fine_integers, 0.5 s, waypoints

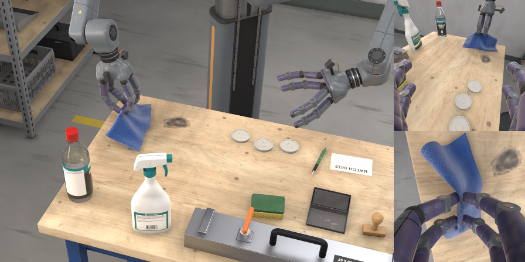R 197 -623 990, 16 15 -98, 71 67 22, 1, tips 22 -7 175, 22 13 175, -22 10 176, -22 -10 174. L 521 -219 1097, -35 -87 -36, -93 37 0, 151, tips 22 88 176, 22 -88 176, -22 -88 176, -22 88 176. Camera 1713 -1195 2252, -67 37 -65, 47 88 2
19664,-62258,98953,11957,27902,3064,103,2167,-673,17532,2211,1350,17548,-2211,1038,17594,-2211,-1038,17450,52101,-21881,109742,11384,-16739,7740,15130,2211,8755,17602,2211,-8758,17578,-2211,-8762,17573,-2211,8758,17570

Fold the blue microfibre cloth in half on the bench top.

20965,-61780,100644,12222,28481,1507,0,2184,1588,16287,2211,-2038,15666,-2211,-2364,15596,-2211,2197,15636,52039,-21890,109776,11384,-16743,7738,15130,2211,8794,17621,2211,-8707,17608,-2211,-8788,17564,-2211,8704,17602
